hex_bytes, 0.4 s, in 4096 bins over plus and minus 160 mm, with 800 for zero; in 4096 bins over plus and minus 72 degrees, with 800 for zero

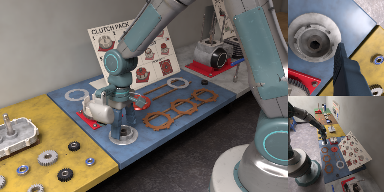R -83 552 658, -8 99 -13, -50 -16 -85, 79. Base. Camera 584, 1 52 85, 100 -1 0

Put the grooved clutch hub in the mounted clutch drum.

8007D584A8008008001F4800800800
